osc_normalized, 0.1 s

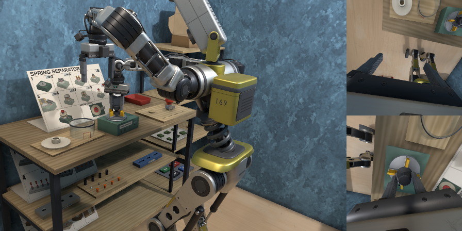R 497 75 119, 0 0 -100, 86 51 0, 38. L 321 326 332, 0 0 -100, 0 -100 0, 110. Base. Camera -536 1004 573, 56 -76 -33, -79 -61 8

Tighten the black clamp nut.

[-0.002, -0.001, 0.000, 0.000, 0.001, 0.309, 0.31, 0.000, 0.000, 0.000, 0.000, 0.000, 0.000, -1.00, 0.000, 0.000, 0.000]
